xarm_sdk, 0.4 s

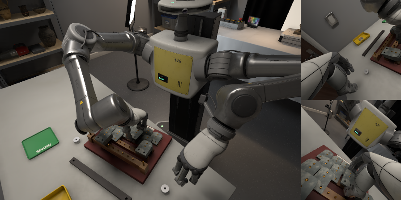R 481 74 63, 3 1 -100, -99 -11 -3, 52, tips 13 17 134, 26 85 135, 7 85 135, -11 45 62. L 527 330 127, 0 0 -100, -97 23 0, 35, tips 14 -25 134, 25 -76 135, 7 -77 135, -11 -43 71. Base. Camera 772 408 589, -58 -50 -64, -63 78 -4
right.set_servo_cartesian([480.9, 74.0, 63.4, -178.0, 0.1, -83.6])
right.set_gripper_position(428)
right.move_thumb(13.0, 16.8, 134.0)
right.move_index(25.9, 85.3, 135.3)
right.move_middle(7.2, 85.1, 135.0)
right.move_ring(-10.8, 45.3, 61.8)
left.set_servo_cartesian([526.9, 329.7, 127.0, 180.0, -0.3, -103.3])
left.set_gripper_position(290)
left.move_thumb(14.3, -24.9, 134.5)
left.move_index(25.4, -76.3, 135.3)
left.move_middle(6.7, -76.8, 135.3)
left.move_ring(-10.7, -43.4, 71.3)
base.move(0.0, 0.0, 0.0)

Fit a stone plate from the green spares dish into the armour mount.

right.set_servo_cartesian([480.6, 73.4, 61.1, -182.2, -0.6, -83.0])
right.set_gripper_position(306)
right.move_thumb(12.0, 24.7, 133.0)
right.move_index(24.9, 81.8, 135.5)
right.move_middle(7.1, 81.2, 134.7)
right.move_ring(-10.8, 45.4, 61.8)
left.set_servo_cartesian([526.9, 329.6, 127.1, 180.0, -0.3, -103.3])
left.set_gripper_position(295)
left.move_thumb(14.8, -24.9, 133.7)
left.move_index(25.4, -76.2, 135.3)
left.move_middle(6.6, -76.7, 134.5)
left.move_ring(-10.7, -43.4, 71.4)
base.move(0.0, 0.1, 0.0)
